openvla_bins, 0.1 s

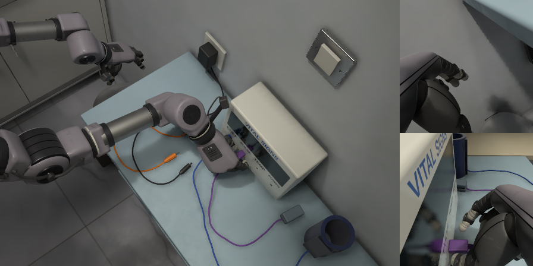R 98 60 1052, 42 11 90, 37 88 -28, 19, tips 14 22 124, 22 69 125, 5 43 71, -11 40 63, -27 38 57. L -235 -190 1296, -9 41 91, -79 53 -32, 96, tips 15 12 123, 26 -105 124, 5 -106 125, -16 -106 122, -40 -102 103. Camera 1855, 9 -41 -91

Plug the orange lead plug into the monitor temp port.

127 127 124 128 128 128 50 128 128 128 128 128 128 128 128 128 128 128 129 128 128 128 128 128 128 128 128 128 255 128 128 128 128 128 128 128 128 128 128 128 128 128 128 128
